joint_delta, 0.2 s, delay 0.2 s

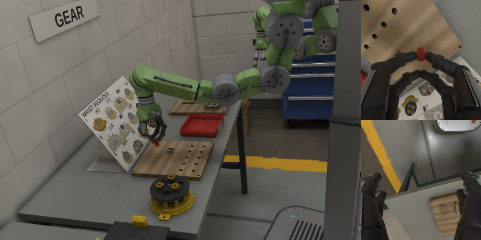R joints 31 -38 94 62 107 163 -14, 377 -372 144, 0 0 -100, 0 100 0, 126, tips 18 -74 147, 18 74 147, -18 74 147, -18 -74 147. L joints 27 12 54 46 121 147 -24, 523 426 107, -1 0 -100, 46 89 -1, 11, tips 18 13 146, 18 -14 146, -18 -6 146, -18 6 145. Torso joints 765. Base. Camera -291 1336 761, 54 -72 -44, -83 -54 -14

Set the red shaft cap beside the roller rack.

R501498501501500500499500 L465539351547603364617489t500486494i501519492m500517491r500483491 B500500500
